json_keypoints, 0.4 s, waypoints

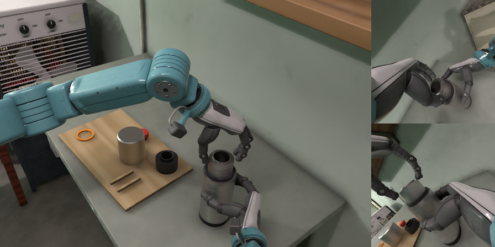R 622 47 104, 1 98 -17, 100 -1 0, 64, tips 15 9 124, 21 88 126, 5 88 125. L 622 51 196, 4 1 -100, -87 50 -3, 53, tips 15 -12 124, 21 -81 126, 4 -81 125. Camera 217 -274 673, 54 58 -61, 75 -65 4
{"right": {"points": [620.8, -70.8, 125.2, 579.3, 47.7, 104.2, 663.8, 47.2, 104.5], "thumb": [15.2, 8.9, 124.5], "index": [21.2, 88.2, 125.7], "middle": [4.6, 88.4, 125.3]}, "left": {"points": [617.4, 49.8, 315.9, 590.6, 69.3, 194.9, 654.1, 32.5, 197.2], "thumb": [15.2, -12.4, 124.3], "index": [21.4, -80.8, 125.5], "middle": [3.7, -80.9, 125.4]}}

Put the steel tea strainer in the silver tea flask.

{"right": {"points": [620.6, -70.6, 125.5, 586.6, 47.7, 104.4, 656.3, 47.3, 104.8], "thumb": [17.6, 45.9, 116.5], "index": [20.1, 63.9, 122.8], "middle": [4.2, 72.9, 122.4]}, "left": {"points": [617.3, 49.9, 315.9, 584.0, 73.1, 194.6, 660.5, 28.8, 197.4], "thumb": [15.2, -5.2, 124.3], "index": [21.4, -88.9, 125.5], "middle": [3.7, -88.2, 125.4]}}
